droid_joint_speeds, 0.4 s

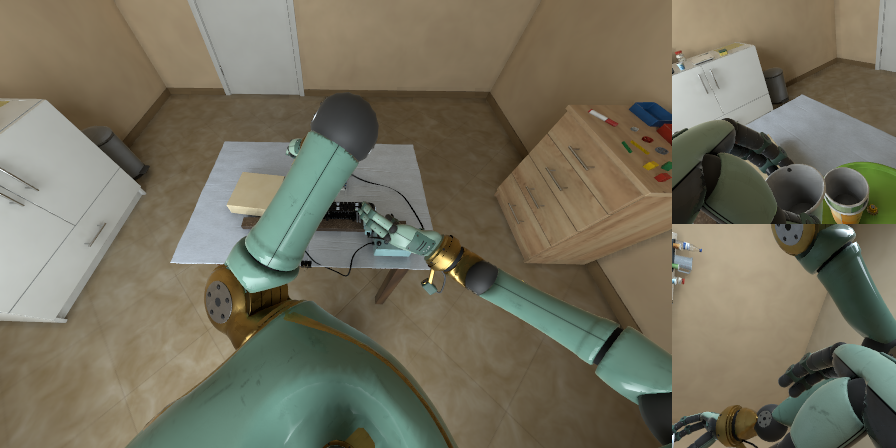R joints 103 8 57 94 -111 47 -19, 330 176 1026, 25 93 -28, -68 37 63, 64, tips 12 1 105, 18 77 105, 3 78 106. L joints 132 0 -39 102 -45 -19 151, 389 474 948, 45 27 -85, 52 -85 0, 40, tips 13 -13 105, 18 -65 106, 4 -66 105. Torso joints 655. Camera 105 53 1381, 36 39 -85, 73 -69 0

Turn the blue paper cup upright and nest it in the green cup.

[0.00, -0.01, 0.00, -0.01, 0.00, 0.00, 0.00, 0.21, 0.000, 0.000, 0.000, 0.000, 0.000, 0.000, 0.000, 0.000, 0.000, -0.20, 0.49, 0.17, -0.75, -0.09, -0.34, -0.21, 0.53, 0.000, 0.000, 0.000, 0.000, 0.000, 0.000, 0.000, 0.000, 0.000, 0.000]
